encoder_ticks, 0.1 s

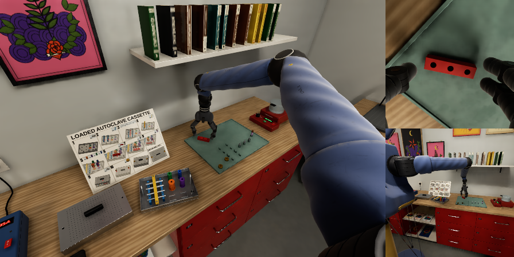R joints 99 39 -125 66 -65 17 -115, 924 -482 56, 0 0 -100, -58 -81 0, 89, tips 0 -56 177, 15 54 179, -15 55 178. Torso joints 784. Base. Camera 138 -44 755, 73 -34 -59, -42 -91 0
3171,2488,622,2804,1310,2245,742,89,0,-56,177,15,54,179,-15,55,178,784,0,0,2048

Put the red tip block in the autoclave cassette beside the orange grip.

3158,2487,622,2798,1322,2240,741,89,0,-57,177,15,55,179,-15,55,178,784,0,0,2048
